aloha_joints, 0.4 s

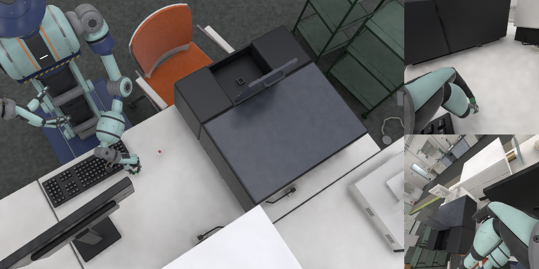R joints 81 34 -27 121 94 -89 117, 408 -38 709, -24 91 -35, 91 7 -42, 96, tips 15 -12 123, 21 106 124, 4 106 125, -13 107 122. L joints 31 4 -55 67 -17 -91 139, 577 95 45, 42 -7 -90, -16 -99 0, 0, tips 15 -36 124, 16 -59 125, 6 -44 72, -10 -40 64. Torso joints 480. Camera 1085 21 1969, -25 23 -94, 54 84 6
[0.537, 0.063, -0.967, 1.167, -0.293, -1.588, 2.426, 0.00, 0.015, -0.036, 0.124, 0.016, -0.059, 0.125, 0.006, -0.044, 0.072, -0.010, -0.040, 0.064, 1.418, 0.590, -0.463, 2.104, 1.636, -1.558, 2.048, 1.00, 0.015, -0.012, 0.123, 0.021, 0.106, 0.124, 0.004, 0.106, 0.125, -0.013, 0.107, 0.122, 0.480]

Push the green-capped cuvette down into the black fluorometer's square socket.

[0.540, 0.071, -0.958, 1.216, -0.291, -1.627, 2.402, 0.00, 0.016, -0.051, 0.119, 0.018, -0.046, 0.120, 0.006, -0.044, 0.067, -0.010, -0.040, 0.059, 1.418, 0.590, -0.463, 2.104, 1.636, -1.558, 2.048, 1.00, 0.015, -0.012, 0.123, 0.021, 0.106, 0.124, 0.004, 0.106, 0.125, -0.013, 0.107, 0.122, 0.480]
